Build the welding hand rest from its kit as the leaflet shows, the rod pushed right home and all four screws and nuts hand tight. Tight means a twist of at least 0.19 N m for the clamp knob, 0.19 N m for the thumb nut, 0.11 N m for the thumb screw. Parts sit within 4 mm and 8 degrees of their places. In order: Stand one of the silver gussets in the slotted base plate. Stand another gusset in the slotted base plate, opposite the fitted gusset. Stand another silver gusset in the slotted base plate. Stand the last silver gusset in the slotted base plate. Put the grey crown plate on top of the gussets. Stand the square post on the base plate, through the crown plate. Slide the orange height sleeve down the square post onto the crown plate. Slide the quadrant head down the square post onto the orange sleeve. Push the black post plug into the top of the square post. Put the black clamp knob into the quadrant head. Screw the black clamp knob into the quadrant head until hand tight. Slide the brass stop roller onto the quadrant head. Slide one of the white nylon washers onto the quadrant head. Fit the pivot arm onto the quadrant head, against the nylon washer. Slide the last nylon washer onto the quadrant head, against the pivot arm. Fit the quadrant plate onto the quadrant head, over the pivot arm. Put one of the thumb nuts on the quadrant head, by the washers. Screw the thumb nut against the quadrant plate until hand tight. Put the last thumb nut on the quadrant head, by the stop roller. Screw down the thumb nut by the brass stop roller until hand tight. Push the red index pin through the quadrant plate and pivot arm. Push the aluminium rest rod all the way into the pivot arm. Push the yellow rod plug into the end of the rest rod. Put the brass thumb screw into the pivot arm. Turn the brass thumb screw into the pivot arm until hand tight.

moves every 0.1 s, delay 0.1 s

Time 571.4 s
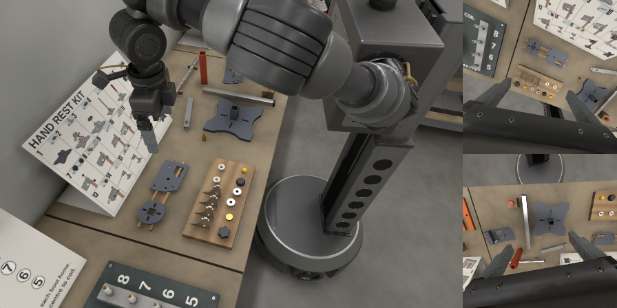C550 R510622465500600500492500400110e513550526 L460618365500600500508500600110e512546332

hold
L493502506500501504500e501498501
L482505515501503511500e502497501
L474507523501505516500
L472508527502506517500
L471508528502506518500
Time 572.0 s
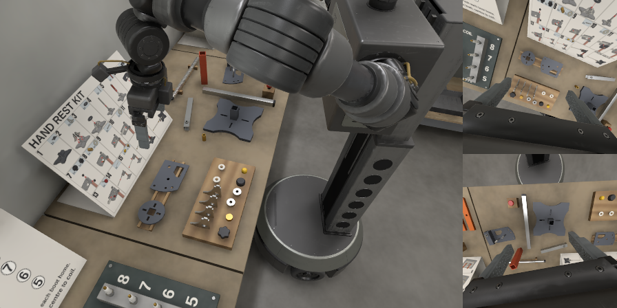C550 R510623465500600500492500400110e513550526 L453620371486599501513501599110e512546333

L470508526502506518500
L469507525502506518500
L470507525502506518500
L470506526502506519500
L470506526502506519500
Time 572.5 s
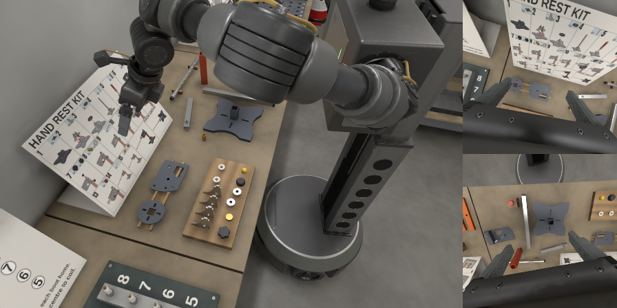C550 R510622465500600500492500400110e513550526 L438623383458591506522503598110e508550333

L470506526502506518500
L470505526502506518500
L470505526502506518500
L471505527502506519500e488516507
L471505527502506519500
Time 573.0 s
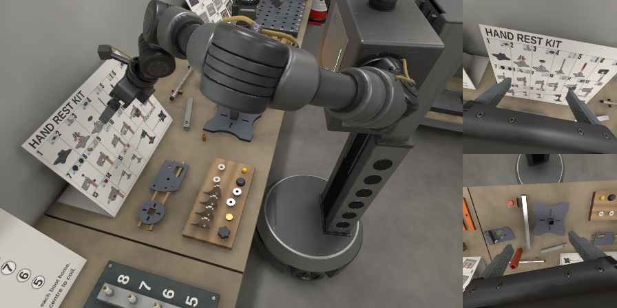C550 R510622465500600500492500400110e513550526 L424626396435575514530508595110e502557336

L472506527502506518500
L472506527502506518500
L473505527502506518500e486523509
L473504527502506519500
L473504528502506519500
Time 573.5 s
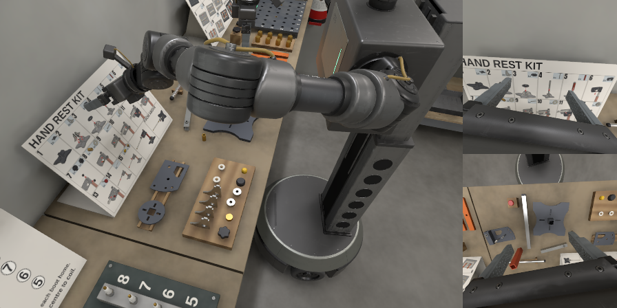C550 R509622465500600500492500400110e513550526 L410629409418552523535515592110e496567341

L480504522502504515500
L489501511501502508500
L497499503
hold
hold
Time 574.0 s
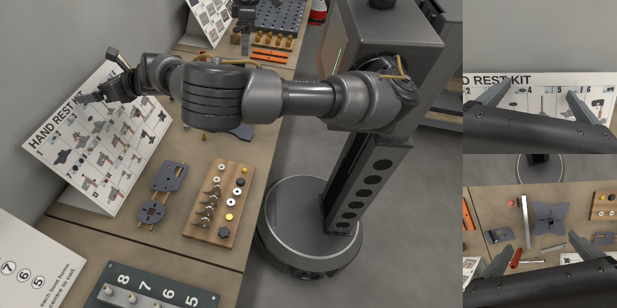C550 R509623465500600500492500400110e512550526 L403630416412538527537520591110e492575344

L505511495e501503496
L509523490
L512532487e501523482
L513532486
L513533486
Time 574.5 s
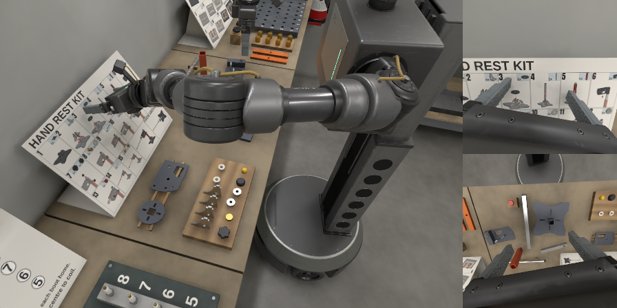C550 R509622465500600500492500400110e513550526 L407638412412538527537520591110e492579341

L512530486e503525482
L508520491
hold
hold
hold
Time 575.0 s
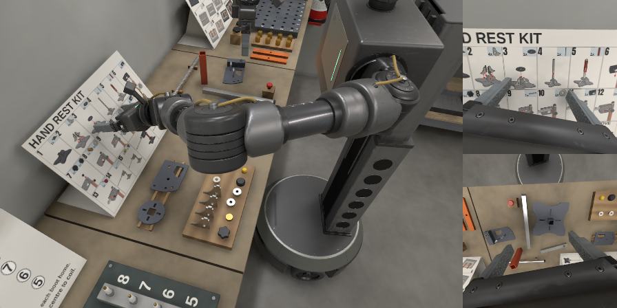C550 R509622465500600500492500400110e513550526 L411648408412538527537520591110e493589334

L505511494
L510522487e505520484
L514531481
L514532481e509530479
Re501501500 L514532482e510534480
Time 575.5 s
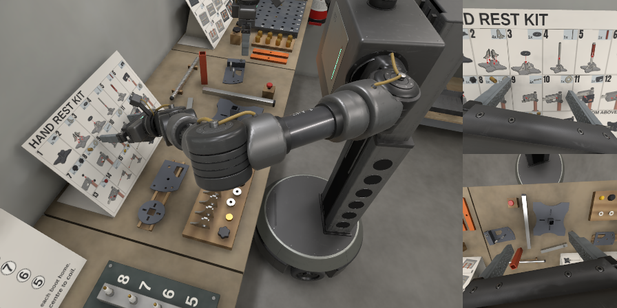C550 R509622465500600500492500400110e512550526 L415657403412538527537520591110e494594329

L513529485
L508516489
hold
hold
hold
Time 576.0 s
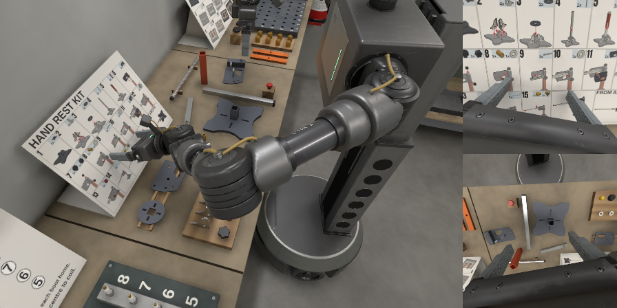C550 R510623465500600500492500400110e513550526 L419666397412538527537520591110e498605323

hold
hold
R501505510500501500460e504499510 L511497496499499494460
R501511520500502500460e509497520 L522494491498498487460
R501514528500503500460e513496526 L529490487497497483460
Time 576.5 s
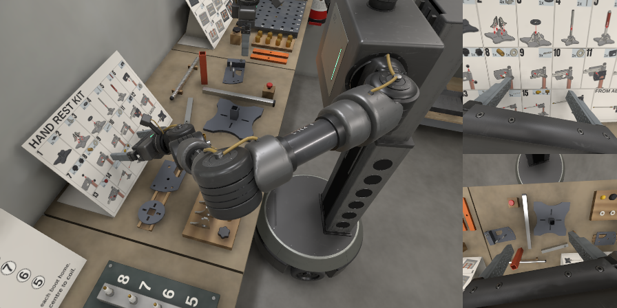C550 R509624467500600500491500400107e513550527 L421666396413542527537519591103e498604322

R501513529500503500460e514496526 L531490486496497482460
R501512528500503500500e515496525 L530491485496497482460
R501512527500503500500e515496524 L530492484496496482460
R501512527500503500500e516496523 L530492484496496482467
R501512528500503500500e516497522 L531492485496496482480
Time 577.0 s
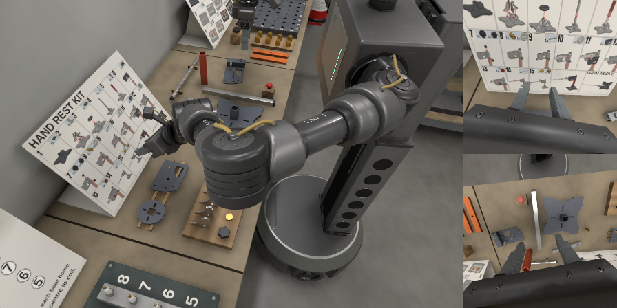C550 R510630480500600500486500401060e520548539 L436661390428566520537513592031e501590319

R502512528500502500500 L533498484496496482500
R501512527500502500500 L536504484496496482500
R501513527500503500500e508510523 L538508483496496481500
R499514526500503500500e511506520 L538507483496496482500
R500513527500503500500e514502519 L539507482496496482500
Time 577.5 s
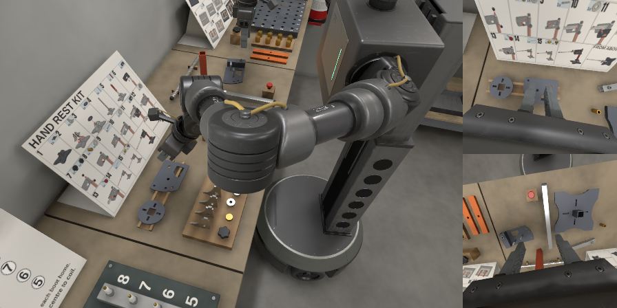C550 R510636494500600500482500402060e525551551 L452662383449585512535507593018e503579319

R501513527500503500500 L541507482496497482500
R502512526500503500500 L541507481496497481500
R502513526501503500500 L541507481496497482500
R501513527501503500500 L541507482496496482500e506494495
R501513528500503500500e513513521 L542507482497496482500
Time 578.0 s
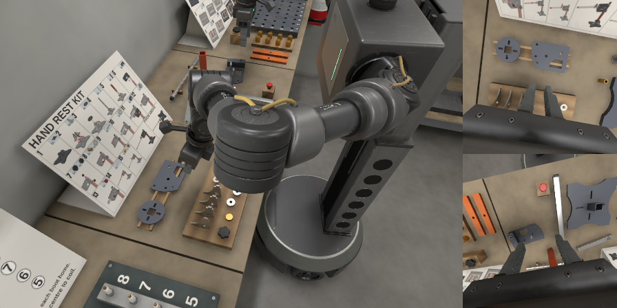C550 R511643507500600500477500403060e531555561 L472665374475597505531503595018e505575317

R501513528500503500500 L542506482497496482500
R501513527e510525524 L540506483497497482500
R501509517500502501500 L527505489497498488500
hold
R499500501
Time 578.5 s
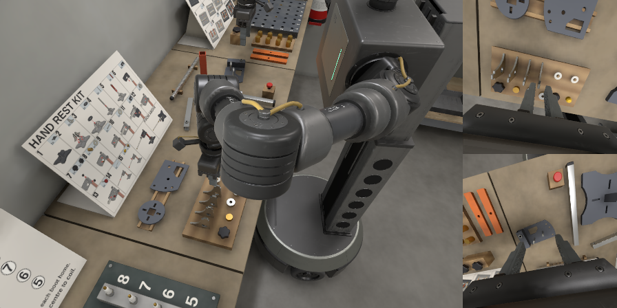C550 R511648518500600499473499404060e536564571 L488667367499600500527501596018e508575314

hold
hold
hold
L500505500
L500510500
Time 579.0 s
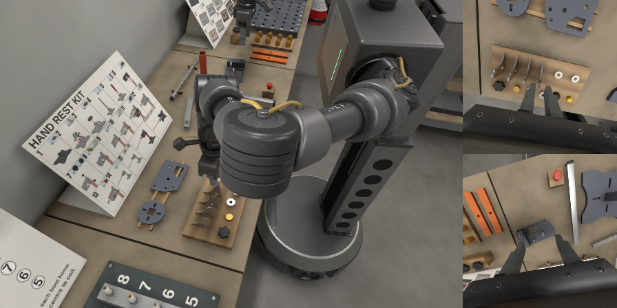C550 R511648518500600500473499404060e537564572 L488668367500600499527501596018e508575315

L501513499501500499500
L501513499
L500513499
L499513500
L499513500
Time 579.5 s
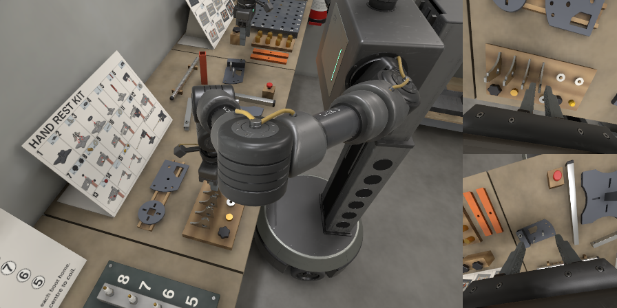C550 R511648518500600500473500404060e537564572 L489674367501600500527500596018e507579315

L500513500
L500513500
L500511500
L500507500
L500503501
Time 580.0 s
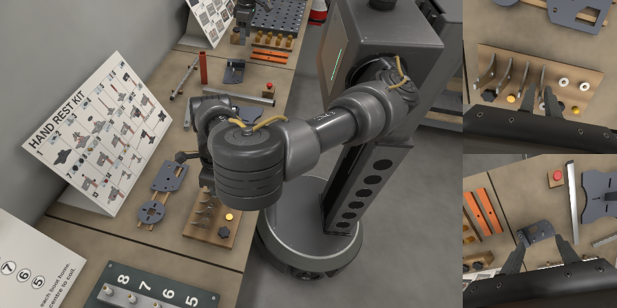C550 R511648518500600500473500404060e537564572 L488680367501600500527500596018e505583315

hold
hold
hold
L500500499500500500482
hold
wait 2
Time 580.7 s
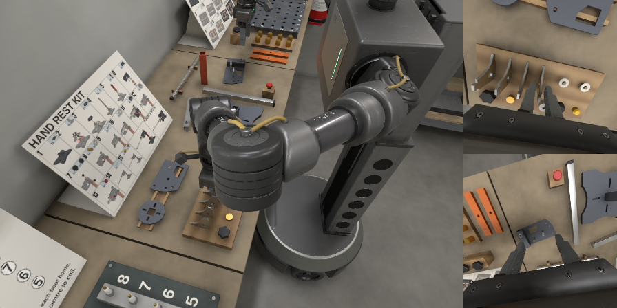C550 R511648518500600500473499404060e537564572 L488680367500600500527500596017e505584315

hold
hold
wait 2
L501495500e501493501
L501490500
L500486500
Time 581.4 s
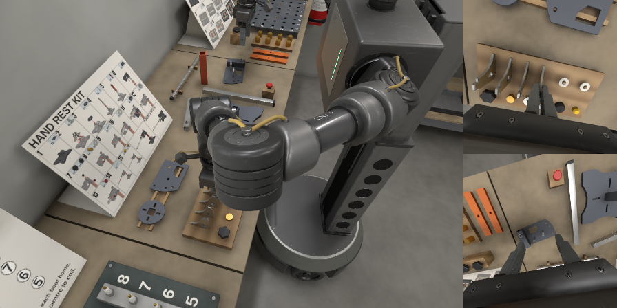C550 R511648518500600500473500404060e537564572 L488679367500600500527500596005e505583315

L500485501500501500500
L500483505500506500500
L501482509500512500500
L500481512500516500500
L500480513500516500500
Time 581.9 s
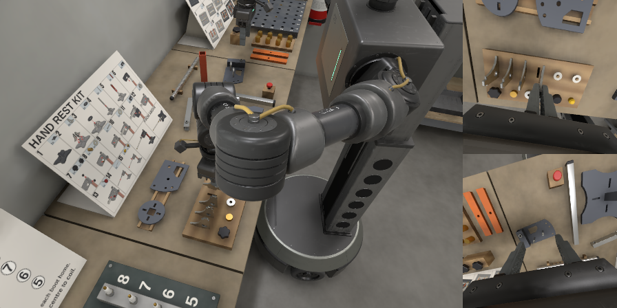C550 R511648518500600500473500404060e537564572 L488672369500600500537500593005e506578316

L501480513500516500500
L502481513500517500500
L503488516500519500500
L503494520500520500500e491490518
Re498503500 L505498524500521500500
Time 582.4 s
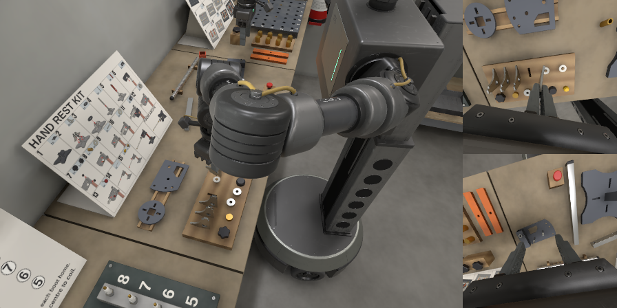C550 R511648518500600500473500404060e537564572 L489664376500600500562500578005e505572321

L506498524500521500500
L506499524500521500500
L506498523501521500500
L506498523501521500500
L506498523501521500500
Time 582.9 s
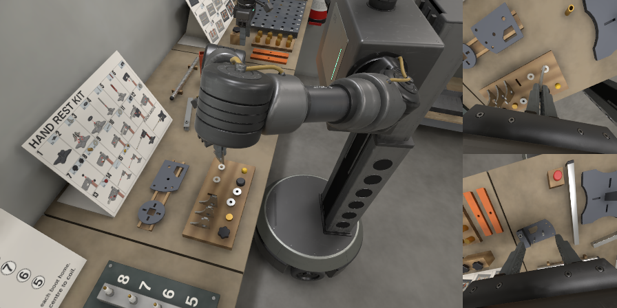C550 R511648518500600500473500404060e536565572 L492663387500600500586500551005e499569331

L506498523500520500500
L506498523500521500500
L506498523500521500500e493493525
L506498523500521500500
L506498522500521500500
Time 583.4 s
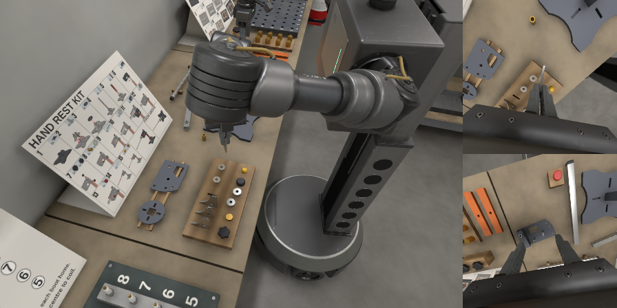C550 R511648518500600500473500404060e536565572 L495662399500600500598500518005e495567342

L506499523500521500500
L506499523500521500500
L506498523501521500500
L507498522501521500500
L507498522500521500500
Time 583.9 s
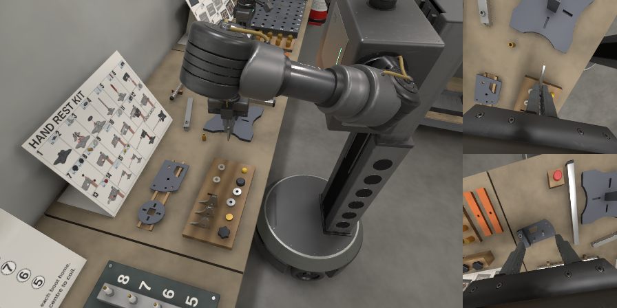C550 R511648518500600500473500404060e536565572 L497661410501600501598500483005e492566354

L506498522500521500500
L506499523500521500500
L506500520501521500500e500496521
L505500517501521501500
L504500515500521501500
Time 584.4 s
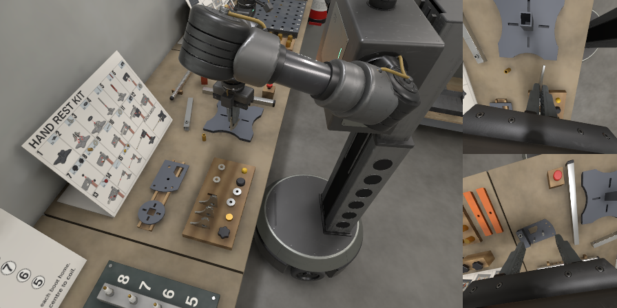C550 R511648518500600500473499404060e536565572 L500661420501600500586500449005e491565365

L505501515500521500500
L505501516500521500500
L504501517500521500500
L504501518500521500500
L504501517500521500500
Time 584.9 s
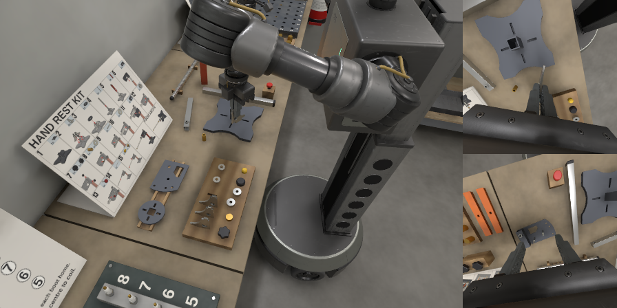C550 R511648518500600500473500404060e536565572 L502662428500600500563500422005e491564373

L505501516501521500500
L504501516501521500500
L504501516500521500500
L504501516500521500500e504497519
L504500517500521501500
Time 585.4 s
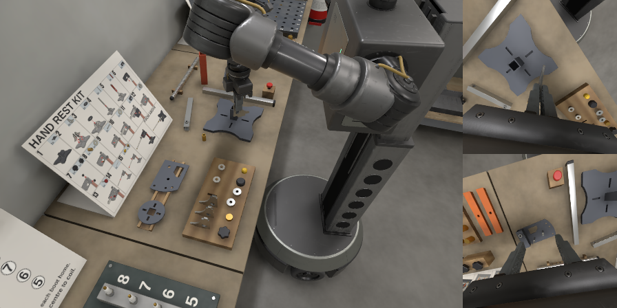C550 R511648518500600500473500404060e536565572 L504662436501600500532500405005e491565382

L505500516501521500500
L505500516501521500500
L505501515500521500500
L505501515500521500500
L505501516500521500500
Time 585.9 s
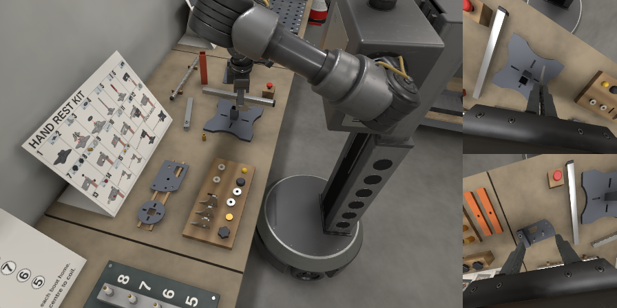C550 R511648518500600500473500404060e536565572 L506663444501600500497500400005e493564390

L505500517500521500500
L505502515500519500500
L503510510501513500500
L501518504
L500523501e497514508
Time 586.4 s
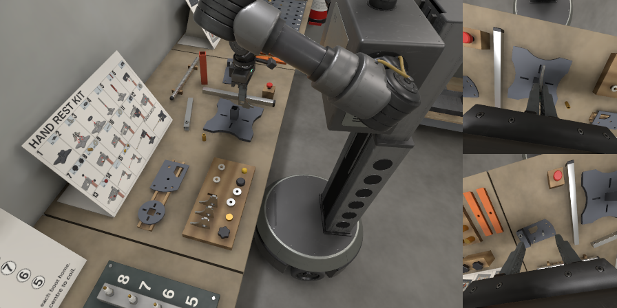C550 R511648518500600500473499404060e536565572 L508665450501600500468501405005e495565398

L499523500
L500523500
L501522500
L501514500
L500506499
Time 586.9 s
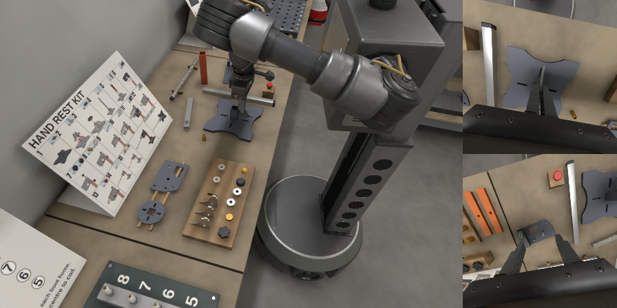C550 R511648518500600500473499404060e536565572 L508677451501600501468501405005e493573401

hold
hold
hold
L501500501499500500500
L501501501499500501500
L502502502
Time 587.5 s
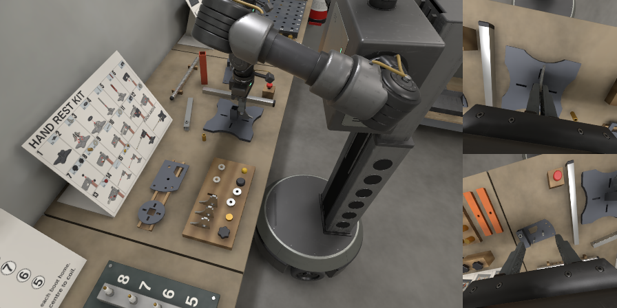C550 R511648518500600500473499404060e536565572 L508677451501600501468501405005e492574401

L502503501
L501504501
L500504500
L500503500
L500503500
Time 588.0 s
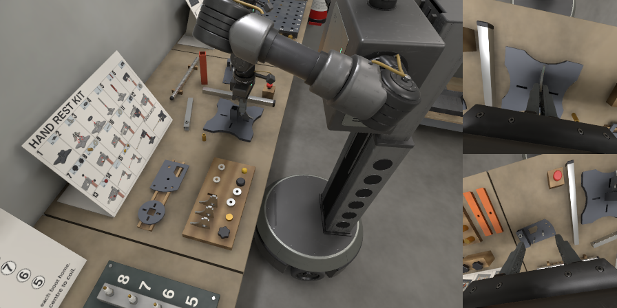C550 R511648518500600500473499404060e536565572 L509679451500600500468500405005e493575403

hold
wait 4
L500500499
L500501499
L500502500
L500503500
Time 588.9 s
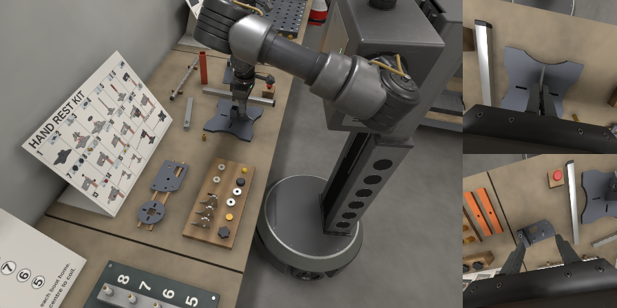C550 R511648518500600500473499404060e536565572 L509680451500600500468500405005e492576403

L500503500
L500503500
L501504500
L501504500
L501503500
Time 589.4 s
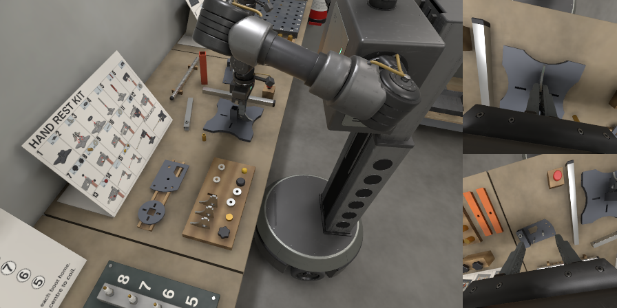C550 R511648518500600500473499404060e536565572 L509681451500600500468500405005e492577403

L501503500
L501504500
L501504500
L501505500
hold
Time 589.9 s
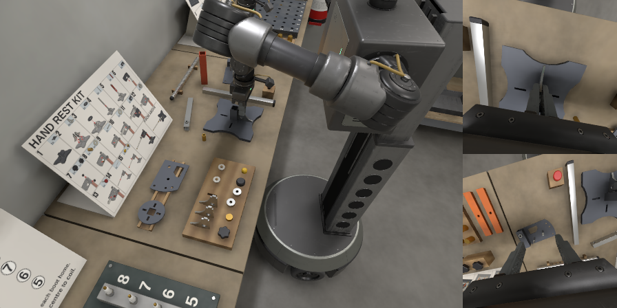C550 R511648518500600500473499404060e536565572 L509682451500600500468500405005e492578404

hold
L501505500500500499514
L501504500
hold
L499500501
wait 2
